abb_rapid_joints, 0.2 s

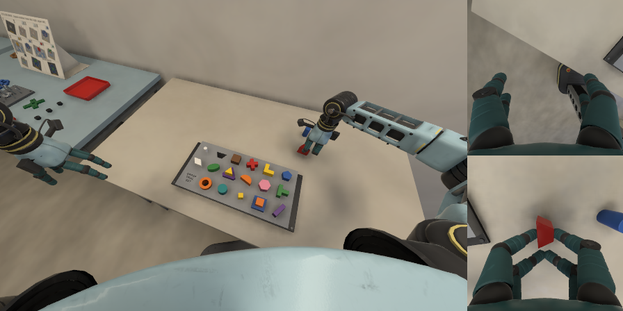R joints 61 70 -74 98 -101 81 -116, 461 -371 34, 0 0 -100, 80 -60 0, 19, tips 18 -17 131, 19 18 131, -19 6 127, -19 -7 127. L joints 87 91 -83 118 -88 94 -63, 378 398 165, 0 0 -100, 0 -100 0, 112, tips 19 66 131, 19 -66 131, -19 -66 131, -19 66 131. Torso joints 728. Base. Camera 123 -9 560, 55 -7 -83, -13 -99 0
T_ROB_R: MoveAbsJ [61.3,69.6,-73.6,97.6,-101.4,80.8,-115.9], vmax, fine, tool0;
T_ROB_R: g_MoveTo 18.6;
T_ROB_R: Set_thumb [18.4,-16.8,130.5];
T_ROB_R: Set_index [18.6,18.0,131.3];
T_ROB_R: Set_middle [-18.6,5.5,126.6];
T_ROB_R: Set_ring [-18.6,-7.0,127.0];
T_ROB_L: MoveAbsJ [87.3,91.2,-82.6,118.2,-87.8,94.1,-62.9], vmax, fine, tool0;
T_ROB_L: g_MoveTo 111.7;
T_ROB_L: Set_thumb [18.6,66.1,131.0];
T_ROB_L: Set_index [18.6,-66.1,131.0];
T_ROB_L: Set_middle [-18.6,-66.1,131.0];
T_ROB_L: Set_ring [-18.6,66.1,131.0];
Set_torso [728.4];
Set_base [0.0,0.0,0.0];

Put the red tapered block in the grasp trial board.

T_ROB_R: MoveAbsJ [64.3,69.4,-71.5,100.7,-100.0,86.0,-109.5], vmax, fine, tool0;
T_ROB_R: g_MoveTo 3.6;
T_ROB_R: Set_thumb [18.9,-6.4,126.8];
T_ROB_R: Set_index [18.6,0.1,124.3];
T_ROB_R: Set_middle [-18.6,0.9,124.4];
T_ROB_R: Set_ring [-18.6,-2.2,125.1];
Set_base [0.0,0.1,0.0];
